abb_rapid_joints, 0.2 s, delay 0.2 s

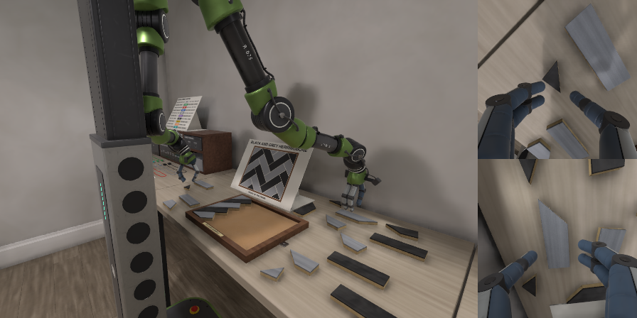R joints 18 22 53 17 -37 154, 619 -376 864, -1 0 -100, -100 3 1, 60, tips 0 -39 145, 12 39 146, -12 39 146. L joints 53 -21 101 39 -84 79, 269 359 864, -2 2 -100, 74 -67 -3, 36, tips 0 27 146, 12 -26 146, -12 -26 146. Torso joints 811. Base. Camera -252 -744 1235, 61 77 -21, 78 -62 -1
T_ROB_R: MoveAbsJ [18.1,21.7,52.6,17.3,-37.0,153.6], vmax, fine, tool0;
T_ROB_R: g_MoveTo 60.2;
T_ROB_R: Set_thumb [0.0,-38.7,145.2];
T_ROB_R: Set_index [11.5,38.6,146.3];
T_ROB_R: Set_middle [-11.5,38.6,146.4];
T_ROB_L: MoveAbsJ [52.9,-21.3,100.6,38.7,-84.4,79.3], vmax, fine, tool0;
T_ROB_L: g_MoveTo 36.4;
T_ROB_L: Set_thumb [0.0,27.3,145.6];
T_ROB_L: Set_index [11.5,-26.2,146.2];
T_ROB_L: Set_middle [-11.5,-26.2,146.3];
Set_torso [810.8];
Set_base [0.0,0.0,0.0];

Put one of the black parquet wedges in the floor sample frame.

T_ROB_R: g_MoveTo 60.1;
T_ROB_R: Set_thumb [0.0,-38.5,145.3];
T_ROB_R: Set_index [11.5,38.8,146.3];
T_ROB_R: Set_middle [-11.5,38.3,146.4];
T_ROB_L: MoveAbsJ [55.7,-20.8,97.7,39.7,-77.6,83.9], vmax, fine, tool0;
T_ROB_L: g_MoveTo 36.2;
T_ROB_L: Set_thumb [0.0,28.0,145.0];
T_ROB_L: Set_index [11.5,-26.1,146.3];
T_ROB_L: Set_middle [-11.5,-26.0,146.4];
Set_base [-0.1,0.0,0.0];
